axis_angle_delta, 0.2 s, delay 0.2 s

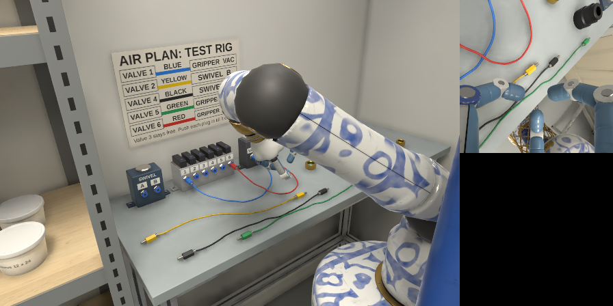R 470 44 115, 10 -57 -81, -78 -55 29, 31, tips 0 -24 133, 21 12 133, -20 12 133. Base. Camera -224 462 532, 85 -32 -41, -37 -93 -5

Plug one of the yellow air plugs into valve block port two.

position: 0.3 -1.4 -3.6; gripper: 3.2; thumb: 0.0 0.0 0.0; index: 0.0 0.0 0.0; middle: 0.0 0.0 0.0
base: 0.0 0.0 0.0
